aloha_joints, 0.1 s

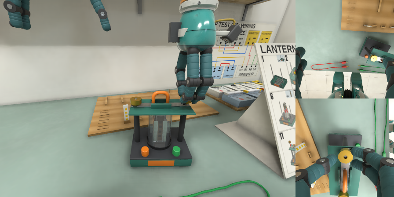R joints 107 65 -97 114 103 -72 -103, 407 -172 983, 0 0 -100, -98 18 0, 24, tips 0 -22 145, 12 19 146, -12 19 146. L joints 107 38 -69 73 -78 102 -30, 504 55 1123, 0 0 -100, 0 -100 0, 126, tips 0 75 145, 12 -74 147, -12 -74 147. Torso joints 487. Base. Head -16 24. Camera 197 -25 1078, 88 -25 -41, -27 -96 0
[1.865, 0.664, -1.202, 1.273, -1.365, 1.775, -0.531, 1.00, 0.000, 0.075, 0.145, 0.012, -0.074, 0.147, -0.012, -0.074, 0.147, 1.861, 1.127, -1.686, 1.989, 1.799, -1.260, -1.795, 0.19, 0.000, -0.022, 0.145, 0.012, 0.019, 0.146, -0.012, 0.019, 0.146, 0.487, 0.000, 0.000, 0.000, -0.278, 0.419]

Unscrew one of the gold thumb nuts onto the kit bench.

[1.868, 0.667, -1.201, 1.277, -1.365, 1.776, -0.528, 1.00, 0.000, 0.075, 0.145, 0.012, -0.074, 0.147, -0.012, -0.074, 0.147, 1.905, 1.133, -1.723, 1.994, 1.821, -1.245, -1.279, 0.20, 0.000, -0.023, 0.145, 0.012, 0.022, 0.146, -0.012, 0.021, 0.146, 0.486, 0.000, 0.000, 0.000, -0.277, 0.418]
